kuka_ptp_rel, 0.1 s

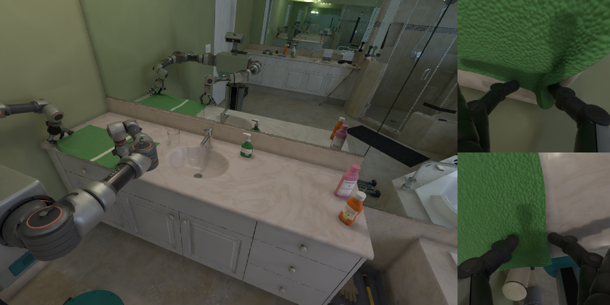R joints 87 0 -94 57 -94 78 -22, 620 83 28, 12 7 -99, -16 -98 -9, 36, tips 0 -28 145, 23 102 130, 0 26 146, -23 103 129. L joints 100 57 -118 60 -102 75 -163, 619 638 28, 4 43 -90, -98 -17 -13, 35, tips 0 27 145, 23 -99 132, 0 -26 147, -23 -95 135. Torso joints 701. Base. Camera -76 -743 795, 78 25 -57, 35 -93 7

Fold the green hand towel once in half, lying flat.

R: PTP_REL {A1 0.00, A2 0.19, A3 0.00, A4 0.23, A5 -0.01, A6 -0.02, A7 0.03}
R: GRIP(35.6)
L: PTP_REL {A1 0.02, A2 -0.17, A3 -0.08, A4 -0.04, A5 -0.11, A6 0.19, A7 0.06}
L: GRIP(35.3)
